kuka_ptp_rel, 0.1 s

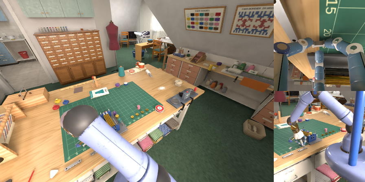R joints -37 43 -9 101 -18 50 68, 473 136 23, -1 -39 -92, 90 -40 17, 23, tips 0 -23 146, 17 11 145, -13 8 144. Torso joints 590. Camera 14 106 749, 68 -42 -60, -52 -85 0

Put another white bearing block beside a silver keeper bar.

PTP_REL {A1 -0.04, A2 0.18, A3 0.02, A4 -0.07, A5 0.01, A6 -0.08, A7 0.08}
GRIP(19.9)
